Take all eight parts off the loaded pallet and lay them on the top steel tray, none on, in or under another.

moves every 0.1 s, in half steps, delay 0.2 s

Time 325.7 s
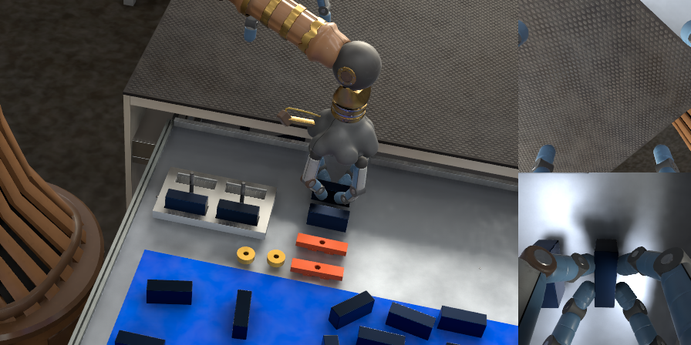C542 R555779546500600500582500557031t500476678i525503677m501526677r476498677e462682588 L520718606500600500468500405196t500610679i610500679m500390679r390500679e495619703

hold
hold
hold
hold
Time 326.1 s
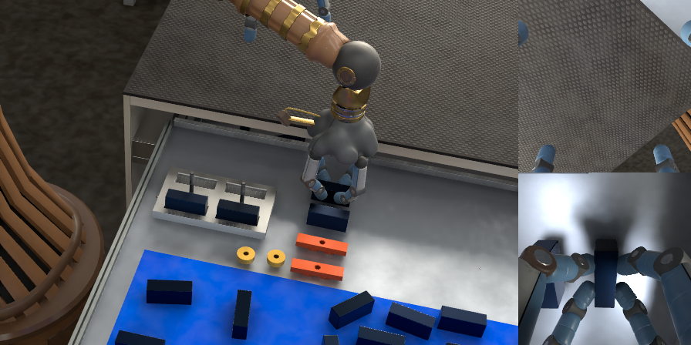C542 R555779546500600500582500557031t500476678i525503677m501526677r476498677e462682589 L520718606500600500468500405196t500610679i610500679m500390679r390500679e495619703

hold
R494498499t500515492i486489493m492483491r513509494
Rt500507497i494496498m496493497r505504498
R496498500t500499500i501500500m500501500r499500500
Rt500499500
Rt500498500i502499500m499501500r498501500
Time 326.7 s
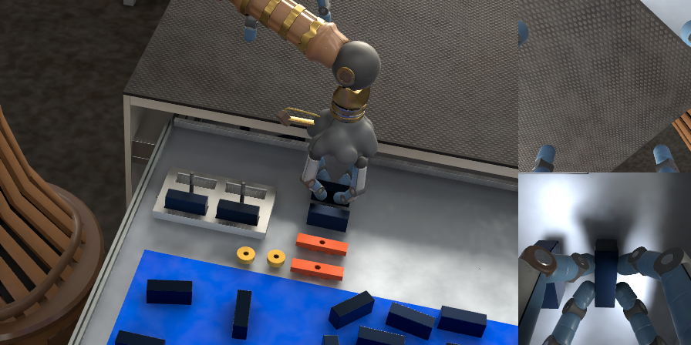C542 R555779546500600500582500557032t500475678i526504678m502526678r476498677e462682589 L520718606500600500468500405196t500610679i610500679m500390679r390500679e495619703

Rt500498500i502499500m499502500r497501500
Rt500495500i504498500m499505500r495501500
Rt500491500i509497500m498509500r490502501
Ri508497501m498508501
Rt500496500i505498501m499504501r495502502
